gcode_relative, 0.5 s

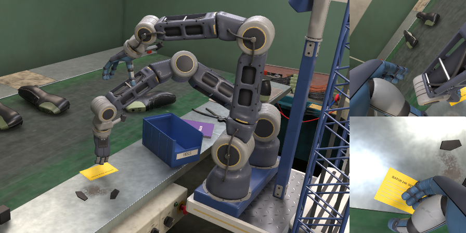R 699 184 65, 57 -42 -70, -56 43 -71, 35, tips 12 15 105, 18 63 105, 3 63 105, -10 64 102. L 604 208 390, 0 0 -100, -100 0 0, 81, tips 13 10 103, 18 -89 104, 3 -89 105, -11 -90 102. Camera -235 1283 854, 46 -80 -39, -84 -53 9

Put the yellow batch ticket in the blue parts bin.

T1 G91 G1 X2.2 Y7.4 Z-21.3 A-0.5 B0.6 C2.2 S35.1
